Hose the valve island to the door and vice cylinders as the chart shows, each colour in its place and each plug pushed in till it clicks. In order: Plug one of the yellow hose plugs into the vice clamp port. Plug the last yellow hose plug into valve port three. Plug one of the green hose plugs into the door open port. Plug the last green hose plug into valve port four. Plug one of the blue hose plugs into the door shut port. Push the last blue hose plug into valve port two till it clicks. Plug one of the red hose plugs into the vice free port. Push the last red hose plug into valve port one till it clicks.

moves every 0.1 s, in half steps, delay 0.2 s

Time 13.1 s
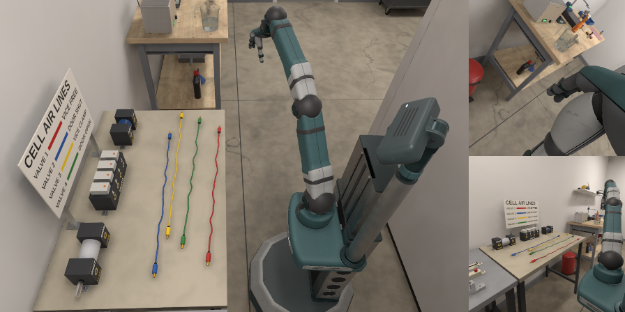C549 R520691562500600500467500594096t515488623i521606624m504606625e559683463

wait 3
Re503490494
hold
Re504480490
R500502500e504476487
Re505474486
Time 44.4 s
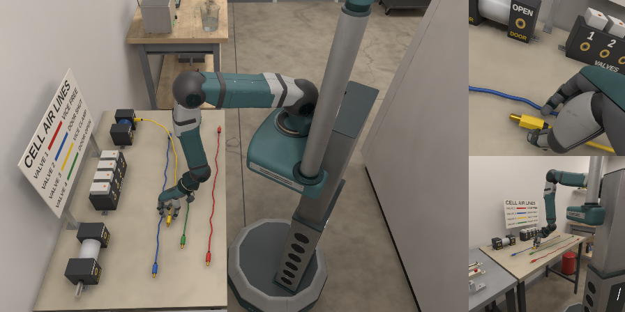C549 R435773409494593464402501521012t516529625i516568625m506544574e466637425

Rt500506499i501495500
Rt500506499i501495500
Ri500496499
Rt501514495i502487495m500500498
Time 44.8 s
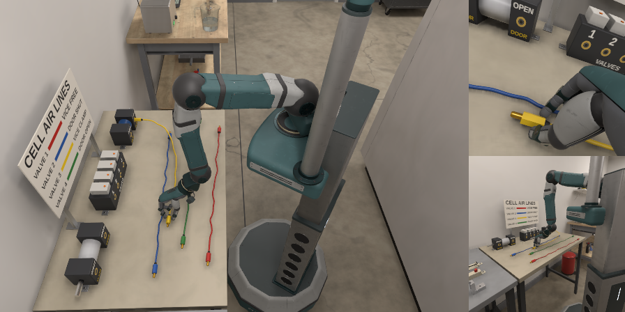C549 R435774409493593464402501521006t516533625i515564626m507544574e466637425

Rt502523490i504479491m500500497
Rt502527489i504476490
Rt501523491i503479492m500500497
Rt500515495i501486495m500500497
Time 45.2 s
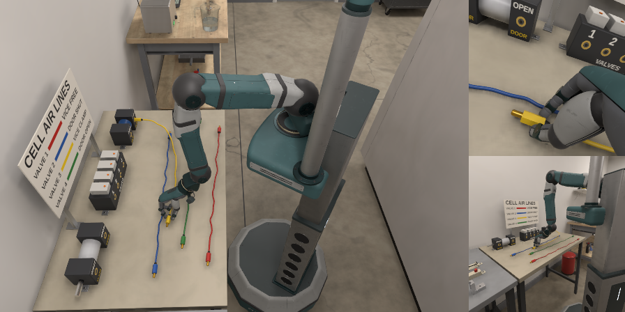C549 R435774409493593464402501521003t516535624i516561625m507544572e466638425

Rt500512496i502489497m500500497
R500498500t500511497i501490497m500500497
R500480503t500512496i502489496m500500497
R497456506499504499500t500511497i501489497m500500497
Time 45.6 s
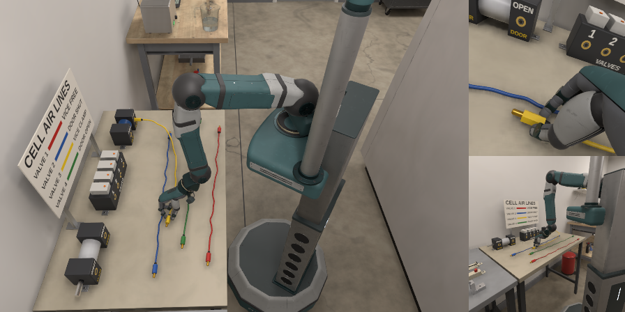C549 R435774409493593464402501521003t516535624i516562625m507544569e466638425

R491438516493514493500i502490497m500500497
R487432529489522488500m500500497
R485444535488528486500t501513496i502488496
R482462538486530485500m500501498
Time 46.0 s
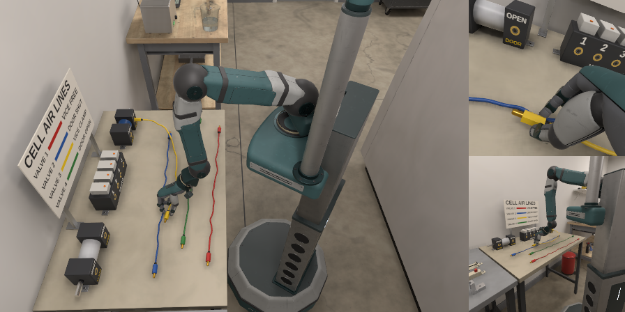C549 R435768410493593463403502523003t516535624i515562625m507544566e468629427

R481476536486530485500t500511496i501489496
R479482538487530488500t501511496
R482486541487532488500i502490497
R484490539487532488500
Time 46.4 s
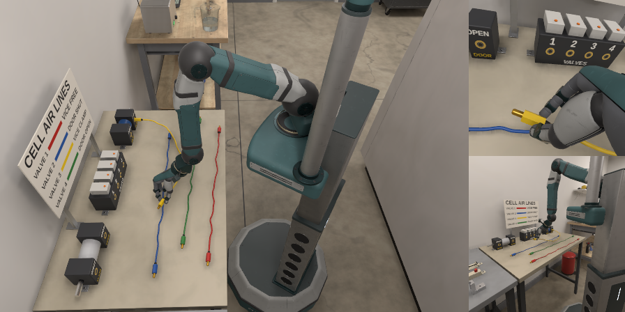C549 R431756418494589454412517545003t516535625i515562625m507545563e472619433

R484494539487530488500
R481496539489530488500
R482500541489532488500
R482500541488532489500
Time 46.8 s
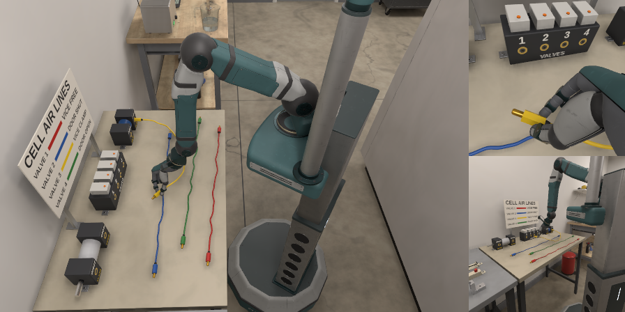C549 R427754425490584447427530562004t516535624i516562625m507545563e473616439

R485502540488532489500
R484502539488532489500
R482504541489532488500
R481504539489532488500
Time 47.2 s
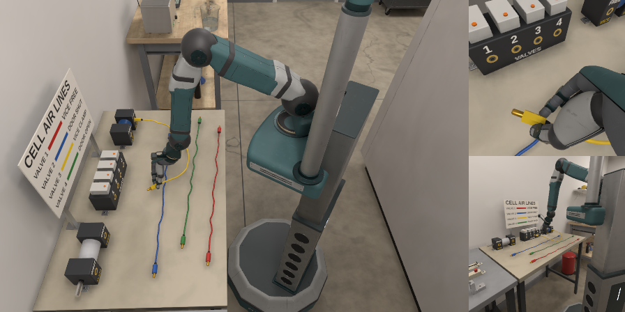C549 R423754433484581443446542574004t516535624i516562625m507545563e472616444

R481504539489532488500
R481504539490532491500
R479506541490532491500
R477506541491534489500
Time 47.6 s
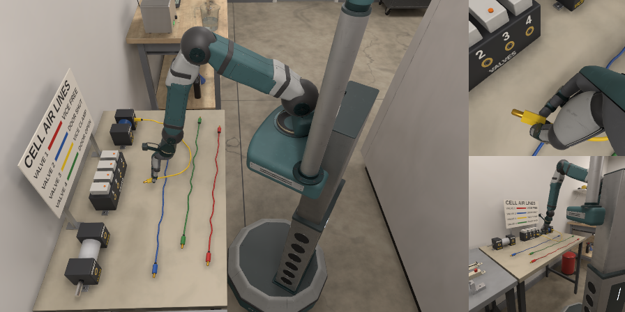C549 R418755441477577441470552580004t516535624i516562625m507545563e472617448

R474508541491534489500t501512496i501488496
R469514537491532489500
R456530531494526492500t502515495i502485495
R440542524495518493500t501512496i502488496
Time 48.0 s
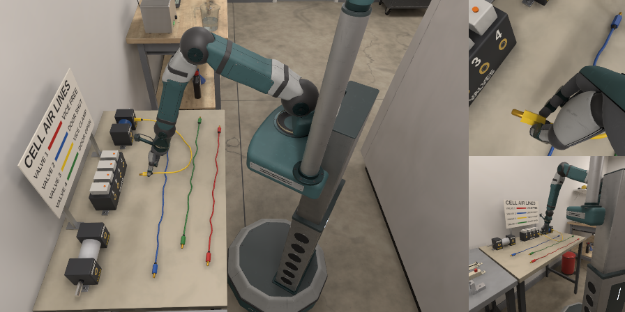C549 R413756449468575442495559580004t516535624i516562625m507545563e470620452

R437538513t501515495i502486495
R442524504t502517494i503483494
R462510501t502520493i503481493
R480502501t503522491i504479492
